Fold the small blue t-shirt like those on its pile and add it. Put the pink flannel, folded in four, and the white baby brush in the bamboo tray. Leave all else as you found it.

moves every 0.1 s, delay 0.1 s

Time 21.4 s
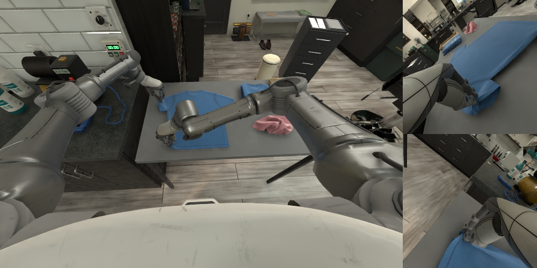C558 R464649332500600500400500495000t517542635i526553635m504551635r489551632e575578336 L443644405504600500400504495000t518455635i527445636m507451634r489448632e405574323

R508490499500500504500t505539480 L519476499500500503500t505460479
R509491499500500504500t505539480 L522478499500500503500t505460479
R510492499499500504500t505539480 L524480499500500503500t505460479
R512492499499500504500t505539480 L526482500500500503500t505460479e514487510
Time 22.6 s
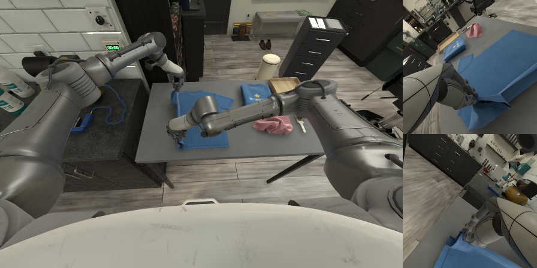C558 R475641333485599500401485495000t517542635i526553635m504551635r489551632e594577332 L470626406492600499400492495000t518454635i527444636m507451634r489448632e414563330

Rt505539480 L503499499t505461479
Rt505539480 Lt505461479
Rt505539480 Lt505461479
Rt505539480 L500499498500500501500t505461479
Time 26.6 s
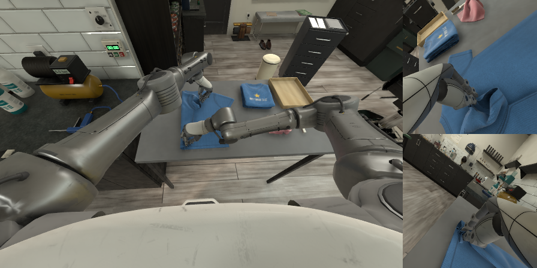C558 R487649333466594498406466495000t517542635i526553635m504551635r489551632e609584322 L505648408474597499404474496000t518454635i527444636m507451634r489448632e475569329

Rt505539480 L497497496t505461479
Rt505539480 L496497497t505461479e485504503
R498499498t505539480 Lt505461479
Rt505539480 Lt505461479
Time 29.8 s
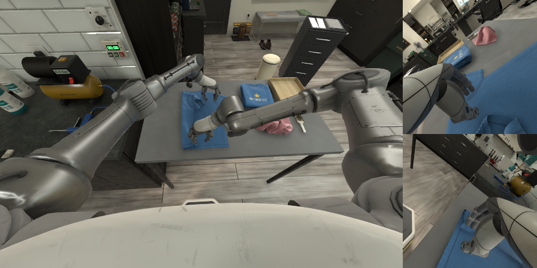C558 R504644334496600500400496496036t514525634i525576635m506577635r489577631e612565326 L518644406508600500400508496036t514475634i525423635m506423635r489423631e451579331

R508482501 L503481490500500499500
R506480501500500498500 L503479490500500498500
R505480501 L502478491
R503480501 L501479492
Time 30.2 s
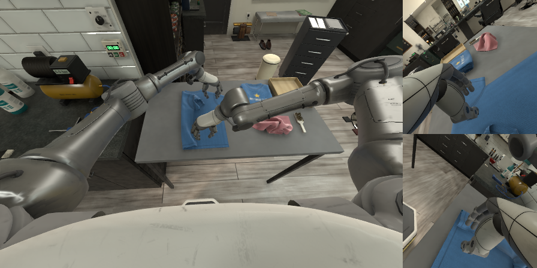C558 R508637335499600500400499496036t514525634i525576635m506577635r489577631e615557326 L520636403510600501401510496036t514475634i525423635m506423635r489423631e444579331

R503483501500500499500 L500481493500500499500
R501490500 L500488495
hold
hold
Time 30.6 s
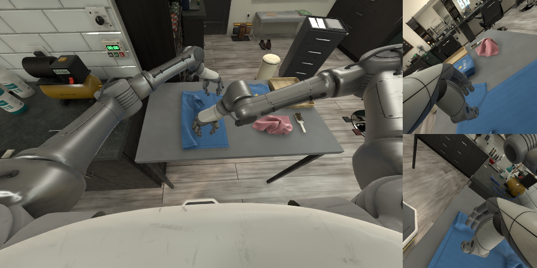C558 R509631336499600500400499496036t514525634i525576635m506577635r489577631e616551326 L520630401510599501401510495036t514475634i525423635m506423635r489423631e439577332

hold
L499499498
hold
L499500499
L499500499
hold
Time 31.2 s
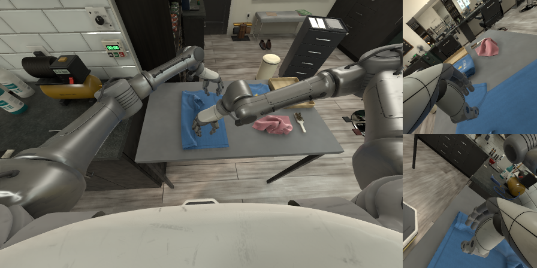C558 R509631336500600500400500496036t514525634i525576635m506577635r489577631e615551326 L520631401510599501401510496036t514475634i525423635m506423635r489423631e440577332

hold
L493499500t499504500i500496500m500496500r500496500
L486499502t499507500i500493500m500493500r500492500
L479500504500500501500t498510500i500490500m500490500r500490500
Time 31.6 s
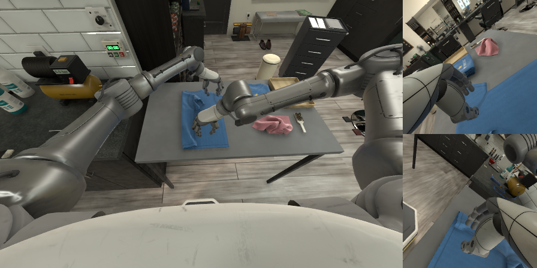C558 R509631336499600500400500496036t514525634i525576635m506577635r489577631e615551326 L520631402510599501401510496037t514476634i525422635m506422635r489422631e439578331

L475501505t498510500i500491500m500490500r500490500
L472502506500500501500i500494500
L472503506500500502500m500497500r500497500
L475504505t500501500
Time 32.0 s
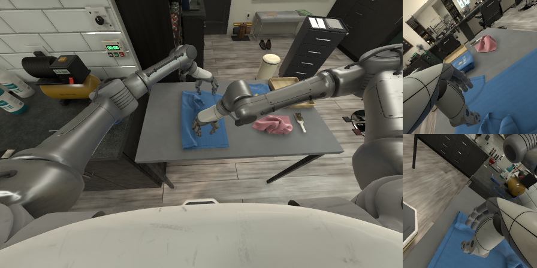C558 R509631336500600500400500496036t514525634i525576635m506577635r489577631e615551326 L510632404509600500401509496060t512487634i525411636m506411635r489410631e435577331

L478505504500500502500
L483507503500500502500
L488508502500500502500
L492512501500500502500
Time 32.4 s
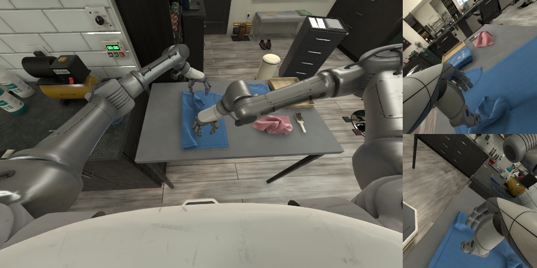C558 R509631336500600500400500496036t514525634i525576635m506577635r489577631e616551326 L501634407507600500400507496062t512488634i525411635m506410635r489410631e433577331

L494516501
L496519500
L498520499500500501500
L499518498
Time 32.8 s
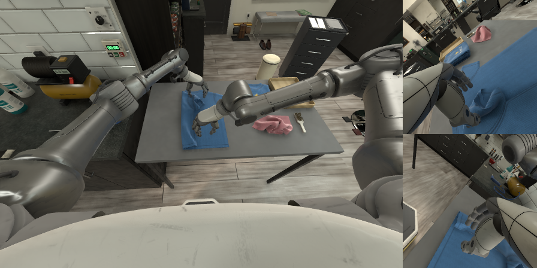C558 R509631336500600500400500496036t514525634i525576635m506577635r489577631e615551326 L498640408505600500400505496062t512488634i525410635m506410635r489410631e436579331

L499512498
L499506498
hold
hold
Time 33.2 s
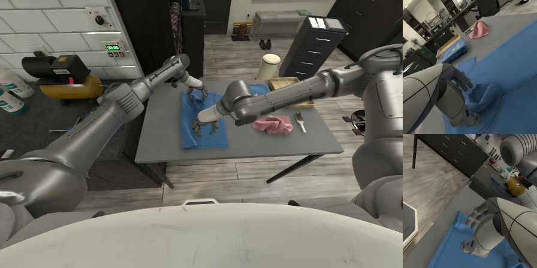C558 R509631336500600500400500496036t514525634i525576635m506577635r489577631e615551326 L498647408504600500400504496062t512488634i525410635m506410635r489410631e440581330

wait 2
L500498498t500498500i500502500m500502500r500502500
Lt501495500i500505500m500505500r500505500
L501498498m500505500r500505500
L501499498t501496500i500505500m500505500r500505500
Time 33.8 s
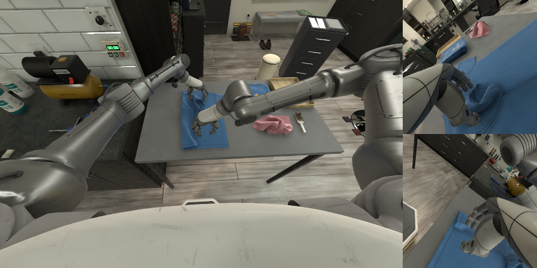C558 R509631336500600500400500496036t514525634i525576635m506577635r489577631e615551326 L498647408504600500400504496058t512487634i525413636m506412635r489412631e440581330

L501499498t501496500i500505500m500505500r500505500
L501499497t501496500i500505500m500505500r500505500
L501498497t501496500i500505500m500505500r500505500
L501498498t501496500i500505500m500505500r500505500
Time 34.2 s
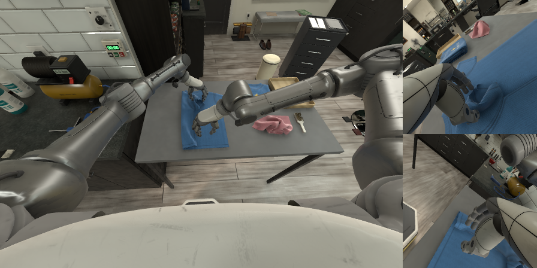C558 R509631336500600500400500496036t514525634i525576635m506577635r489577631e615551326 L499647408504600500400504496046t513481634i525419636m506419635r489418631e441581330

L501498498t501496500i500505500m500505500r500505500
Lt501496500i500505500m500505500r500505500
L500499497t501496500i500505500m500505500r500505500
L500499498t501496500i500505500m500505500r500505500
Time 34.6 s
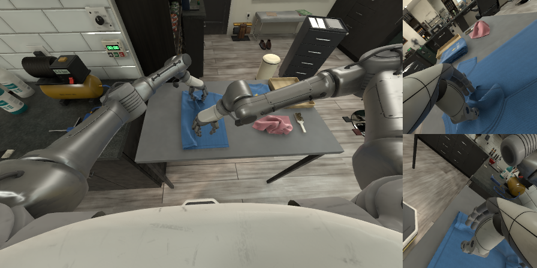C558 R509631336500600500400500496036t514525634i525576635m506577635r489577631e615551326 L500647409504600500400504496036t514477634i525425636m506424635r489424631e442580331

L501498498t501496500i500506500m500505500r500505500
L501498498t501496500i500506500m500505500r500505500
Lt501496500i500506500m500505500r500505500
L500498497t501496500i500506500m500505500r500505500
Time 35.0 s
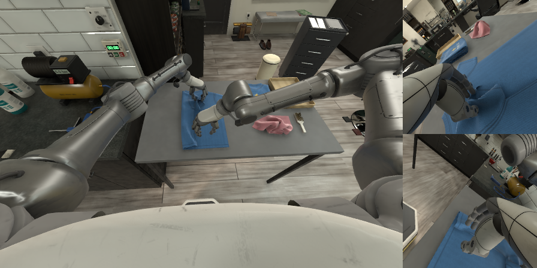C558 R509631336500600500400500496036t514525634i525576635m506577635r489577631e615551326 L500647409504600500400504496024t515472634i525433636m506432635r489431631e443580331

L501498497t501496500i500506500m500505500r500505500
Lt501496500i500506500m500505500r500505500
L501498498t501496500i500506500m500505500r500505500
L501498498t501496501i500506500m500505500r500505500
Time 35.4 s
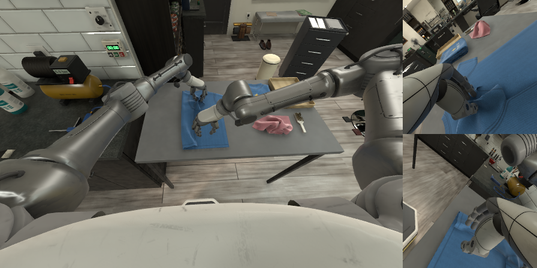C558 R509631336500600500400500496036t514525634i525576635m506577635r489577631e616551326 L501647409504600500400504496012t516467634i525440636m506438636r489437631e444580331

Lt501496500i500507499m500505500r500505500
L500499497t501495500m500506500r500506500
L500498497t501494500i500504499m500506500r500506500
Lt501495500r500505500
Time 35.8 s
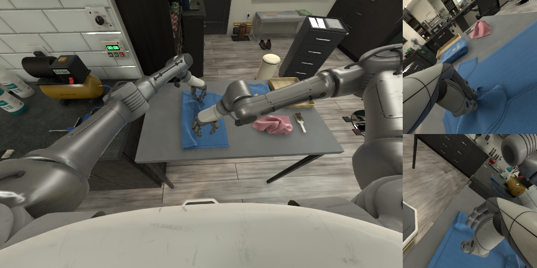C558 R509631336500600500400500496036t514525634i525576635m506577635r489577631e615551326 L501647409504600500400504496000t516462634i525447635m506444636r489444632e444580331

Lt501494500
Lt501493499m500502499
Lt501492499
Lt501494499m500501499
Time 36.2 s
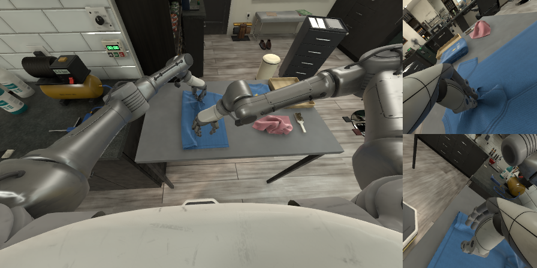C558 R509631336500600500400500496036t514525634i525576635m506577635r489577631e615551326 L502647409504600500400504496000t517459635i526446636m506448636r489449632e444580331

Lt502482493i497510496m500505497
Lt504468486i494518492m499509495
Lt506460478i492523488m499512493
Lt505463480
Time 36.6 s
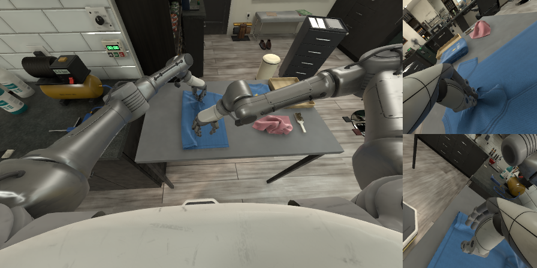C558 R509631336500600500400500496036t514525634i525576635m506577635r489577631e615551326 L502647409504600500400504496000t517456635i526446636m507450635r489449632e444580331

Lt504469482i492521489m500507496
Lt503472483m500502499
Lt503472484
Lt503472483
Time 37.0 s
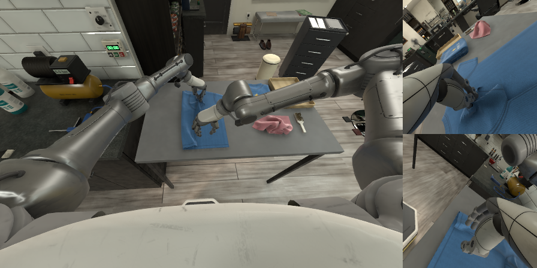C558 R509631336500600500400500496036t514525634i525576635m506577635r489577631e615551326 L502647409504600500400504496000t519447632i527445636m505458630r489449632e444580331

Lt503472483
Lt503471483
Lt503471483
Lt503472483
Lt503472483
Lt503472483
Lt503472483
Lt503472483
Lt503472483
Lt503472483
Lt503472483
Lt503472483
Lt503472483
Lt503472483
Lt503472483
Lt503472483
Lt503472483
Lt503472483
Lt503472483
Lt503472483
Lt503472483
Lt503472483
L500498497t503472483
L503498497t503472483
L507498498t503472483
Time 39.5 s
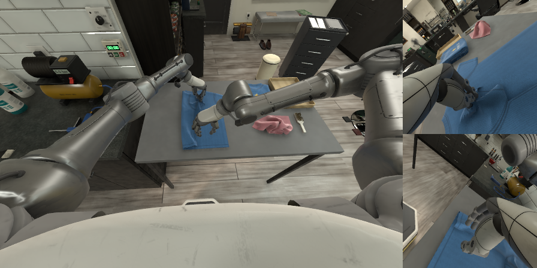C558 R509631336500600500400500496036t514525634i525576635m506577635r489577631e615551326 L502647409504600500400504496000t519447632i527444636m506458630r489449632e444580331

L509498498t503472483
L509498498t503472483
L509499499t503472483
L509498499t503472483
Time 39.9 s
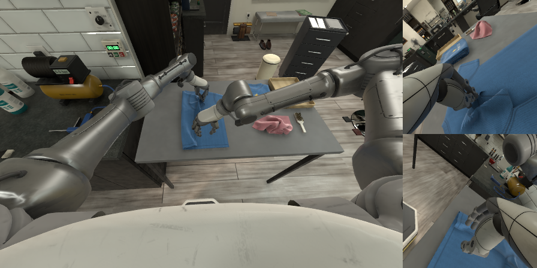C558 R509631336500600500400500496036t514525634i525576635m506577635r489577631e615551326 L506647409504600500400504496000t519447632i527444636m506458630r489449632e449579331

L509497499t498508502i497501499m501487505r500496500
L508498497t498509502i498500500
Lt499504500i498503499m500490504
L501498495t501497498i499506498m500494503
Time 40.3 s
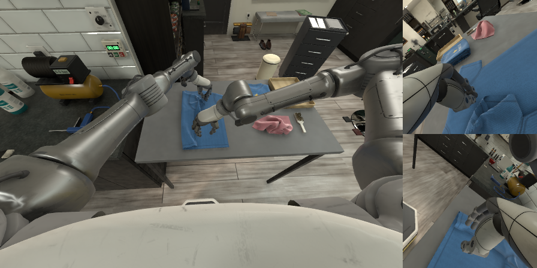C558 R509631336500600500400500496036t514525634i525576635m506577635r489577631e615551326 L510648410504600500400504496000t518451632i526442637m506452632r489446632e461574331

Lt500502500i499504499m500494503
Li499503499
Li499503499
hold
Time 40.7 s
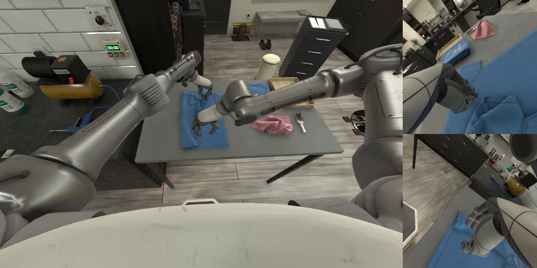C558 R509631336500600500400500496036t514525634i525576635m506577635r489577631e615551326 L510647410504600500400504496000t518452632i526443636m506451632r489445632e463573331

R499497499e496492503 L498495495t500501500m500495503
R499490499e496486503 L498489495t500501500i500501500e499492500
R499482499e497481502 L498480495t500501500e497486500
R499475498e498476501 L498474494t500501500e494482500
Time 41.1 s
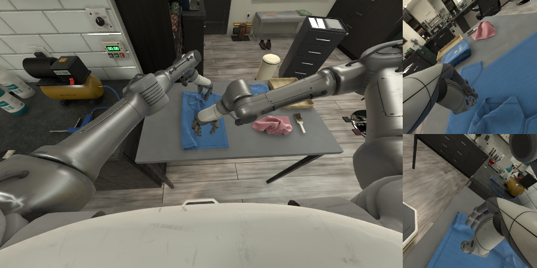C558 R509631336499600500400500496036t514525634i525576635m506577635r489577631e615550326 L510647410504600500400504496000t518453632i527444636m506450633r489445632e462574331

R499472498e498473501 L498471494e490481500
R499474498e498475501 L498472494i499501500m500496502e495479500
R499477499e498477501 L498475495e502476500
R499481499e497480502 L499479495500499500500e513473499
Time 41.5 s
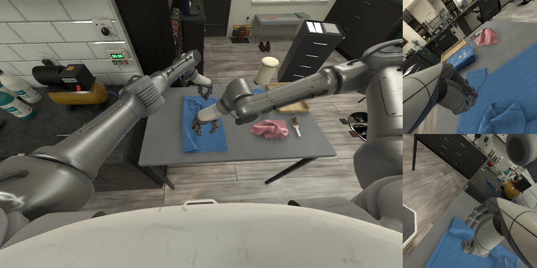C558 R509630336500600500400500496036t514525634i525576635m506577635r489577631e615548326 L510646410504600500400504496000t518453632i527443636m506449634r489445632e459575331

R500488499e497486502 L499486495t500501500e515478499
Re498494502
hold
hold
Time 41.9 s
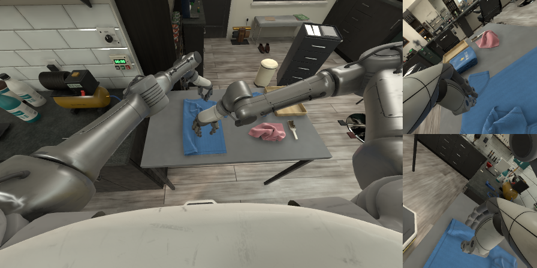C558 R509632336500600500400500496036t514525634i525576635m506577635r489577631e615550326 L510648410504600500400504495000t518454632i526443636m506446635r489445632e462574331

hold
L498497495i500502499
Lt500499500 B503500500
R499499498 Lm500501500 B512500500
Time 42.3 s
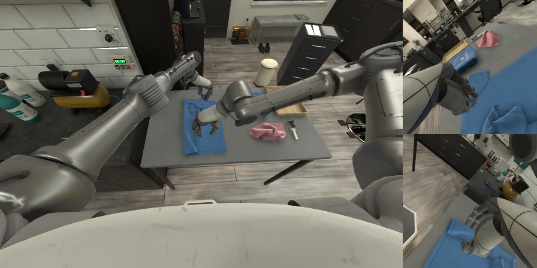C558 R509632336500600500400500496036t514525634i525576635m506577635r489577631e615550326 L510648410504600500400504495000t518454632i526444636m506446635r489445632e462574331

B522500500
B528500500
Li499502500 B526500500
B517500500
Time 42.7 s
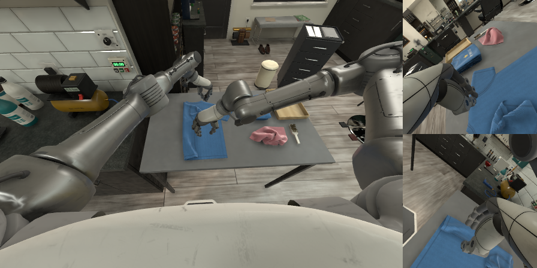C558 R509632337500600500400500496036t514525634i525576635m506577635r489577631e615550327 L510648411504600500400504495000t518454632i527444636m506447635r489445632e462574332

Lt500499500
hold
hold
hold
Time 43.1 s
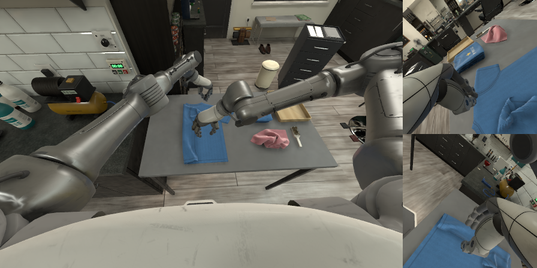C558 R509631335499600500400499496036t514525634i525576635m506577635r489577631e615550326 L510647410504600500400504495000t518454632i526444636m506447635r489445632e462574331

Lt500498500
hold
hold
Li499503499
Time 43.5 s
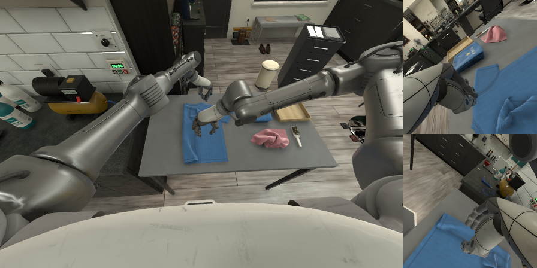C558 R509632336500600500400500496036t514525634i525576635m506577635r489577631e615550326 L510648410504600500400504495000t518454633i526444636m506447635r489445632e462574330

hold
hold
R505500500t500501500i500499500m500499500r500499500 L495497492i499502499
R511500500t500503500 L492498485t499505500i501497500m500494500r500494500
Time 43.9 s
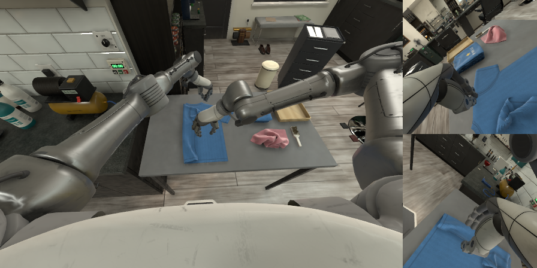C558 R509632336499600500400499496036t514525634i525576635m506577635r489577631e615550326 L510647410504600500400504495000t518454633i526444636m506447635r489445632e462574331

R517501500t500501500 L487499476t497515501i501487502m500488501r500485501
R526501501t500504500i500498500m500499500r500499500 L485497468t496522501i500481501m501476503r500482500e442521491
R536502502t501511498i499494499m500497499 L484497461500500500500i500482500m500484500r500489499
R541504504t500501500i500499500m500499500 L484497456i499489499m500490499r500491499
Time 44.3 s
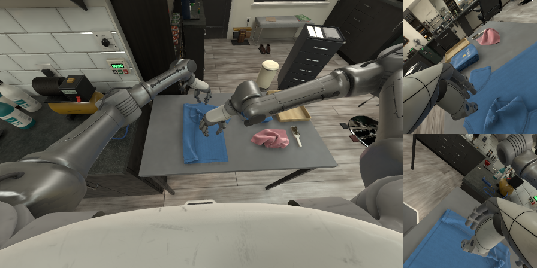C558 R519632337499600500400499496031t515528634i525574635m506575635r489576631e621547322 L506647400503600501400503495025t515470634i527429637m506429637r489429632e437584328

R540505506t499496500i500502500 L486498455i499497499
R538505508 L488498456499500500500
R534505509 L490499457t500500501i499501499m501499500r500499500
R530506509 L493499458499501501500m501500500
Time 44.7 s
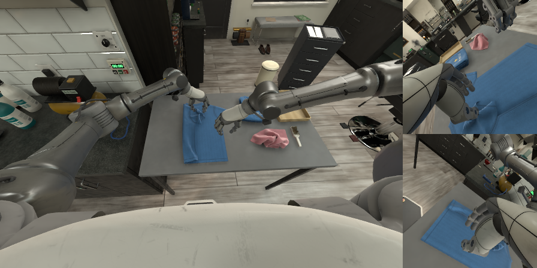C558 R536635340499600500400499496032t515527634i525575635m506574635r489575631e630541314 L500646383502600501400502494036t514476634i526423636m506424636r489423631e415591321

R527506511 L495500458t500499500
R524506514e502499497 L498499459e480505488
R521507519 L499499459
R520507526499500500500 L499499461499500501500
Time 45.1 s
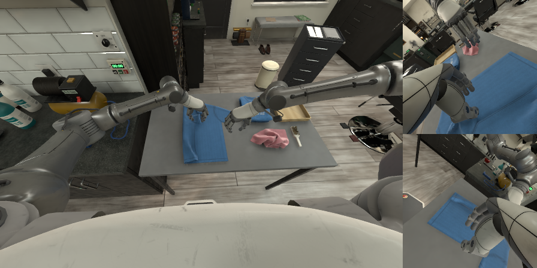C558 R547637346499600500400499496032t515526634i525575635m506574635r489575631e633539310 L499646366501600501400501495035t514475634i525423636m507424636r489423631e404594315

R518508533 L500500460
R516509537500500501500 L504500460
R513510540 L507502459
R510511541e485521516 L512503458499501501500
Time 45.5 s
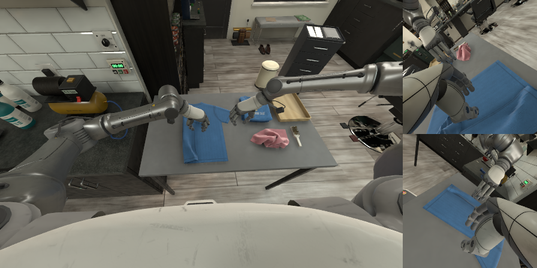C558 R554641358498600499400498495032t515526634i525575635m506574635r489575631e633544311 L499646352500600501400500495035t514475634i525423636m507424636r489423631e398597309

R506511540501500500500e482520518 L518504458
R502511539501500501500e478521520 L523507458
R498512539500500501500e473524522 L527508461
R496510542e468525523 L529508467500500501500
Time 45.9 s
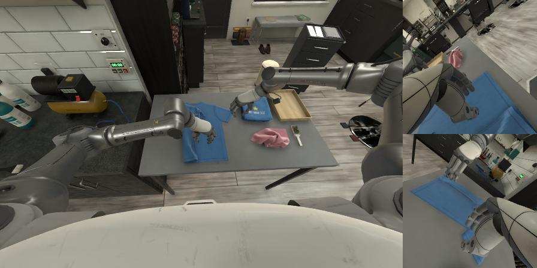C558 R557645376496600499400496495032t515526634i525575635m506574635r489575631e626552317 L507647335499600500400499496035t514475634i525423636m507424636r489423631e400604305

R495512542501500501500e464527523 L531510474
R495515541e460526522 L532511482
R494516537 L535512489
R495518529501501500500 L539515494500500500500
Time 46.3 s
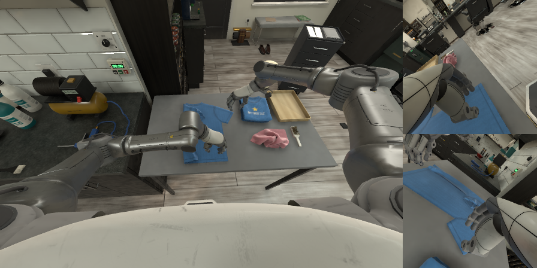C558 R555653396494600499400494495032t515526634i525575635m506574635r489575631e612564327 L521653323498600500400498495035t514475634i525423636m507424636r489423631e411613304

R496520519 L536519496
R498524510501500500500 L524521497
R498524504 L511521498501500500500
R498521500 L502520499
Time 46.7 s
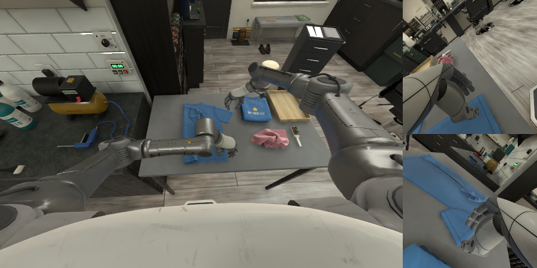C558 R554662403492600499400492495032t515526634i525575635m506574635r489575631e598574331 L534662322497600499400497495035t514475634i525423636m507424636r489423631e425618304

R498515498 L499515499
L499507499
hold
hold
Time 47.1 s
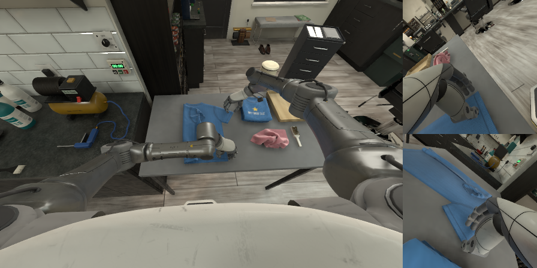C558 R554668403493600499400493495032t515526634i525575635m506574635r489575631e593579332 L535667322497600500400497496035t514475634i525423636m507424636r489423631e426620302

hold
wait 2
R498498499 L499499501
R498497499
hold
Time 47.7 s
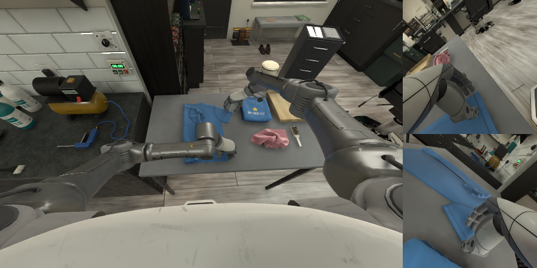C558 R554668404493600500400493495032t515526634i525575635m506574635r489575631e592579332 L535667322497600500400497496035t514475634i525423636m507424636r489423631e426620302

hold
R500500497 L500501499
R500501498 L500503500
R500502498 L500504500
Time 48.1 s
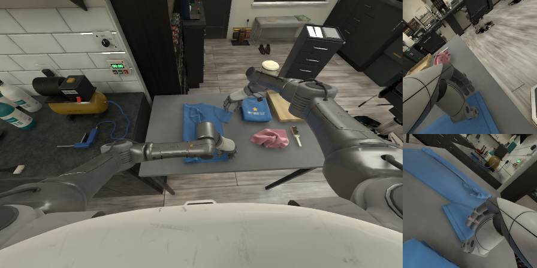C558 R554668404493600500400493495032t515526634i525575635m506574635r489575631e592579332 L535667323497600500400497496035t514475634i525423636m507424636r489423631e426620302

R500502498 L500503500
R500503497 L500503499
R501502497 L501503499
L500502499
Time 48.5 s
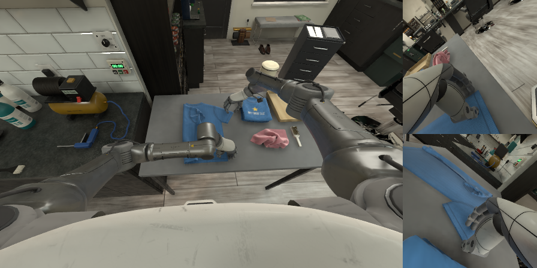C558 R554669404493600500400493495032t515526634i525575635m506574635r489575631e590580332 L535669323497600500400497496035t514475634i525423636m507424636r489423631e427621302

hold
Rt500499501
hold
Rm500499500r500499500 Lt500499500i500502500m500502500r500502500
R498501497t500503500i500496500m500496500r500496500 L498501500t501496500i500505500m500505500r500505500
R497502497t501504500r500496500 L497501499m500505500
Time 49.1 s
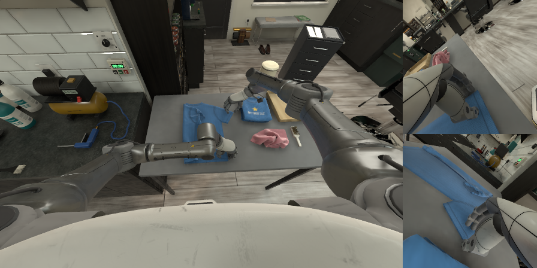C558 R554669404493600500400493495031t515528634i525575635m506574635r489575631e590581332 L535670323498600500400498496035t514475634i525424635m507424635r489423631e427621302

R496502497m500495500r500496500 L496501499t501496500i500506500m500505500r500505500
R495502497t501505500i500496500m500495500r500496500 L496502499t501496500i500506500m500505500r500505500
Rm500495500r500496500 L495502500i500506500m500505500r500505500
R495503497t501506500i500496500m500495500r500496500 L495502499t501496501i499506500m500506500r500505500
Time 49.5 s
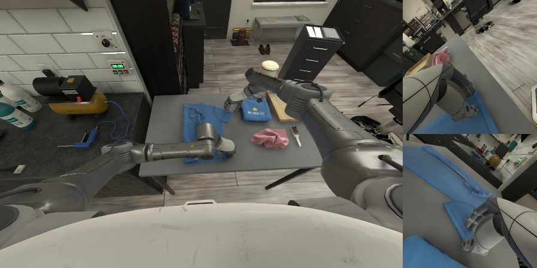C558 R554669404494600500400494495026t515528634i525571635m506568635r489570631e590581333 L535670324498600500400498496024t515471634i525430636m507431636r489430631e426621302

R495503497t501506500i500496500m500495500r500496500 L495502499i499507500m500506500r500505500
R494503497t501507499i500496500m500495500r500496500 L496502499t501496500i500507499m500506499r500505500
R494503497t501509499i500496500m500495500r500496500 L496502499t501495500i500507500m500506500r500505500
R494503496i500496500m500495500r500496500 L496502499t501495500i500506500m500505500r500505500
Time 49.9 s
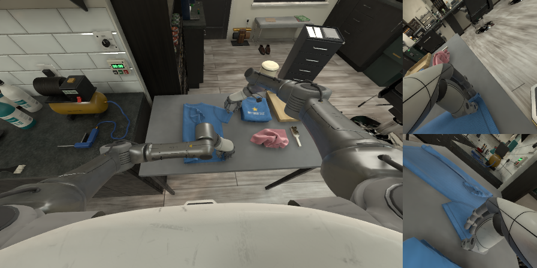C558 R553669405494600500400494495019t515529635i525565635m506562635r489565631e589581333 L533670324497600500400498496011t516466634i525438636m507438635r489436631e425621302

R495503496t501507499i500496500m500495500r500496500 L496502499i500506500m500505500r500505500
R496502496t501507500i500496500m500495500r500496500 L496502499t501495500i500507499m500506500r500505500
R495502496i500496500m500495500r500495500 L496502498t501495500i500507499m500506500r500505500
Rt501507500i500496500m500495500r500495500 L496502498t501494500m500506499r500505500
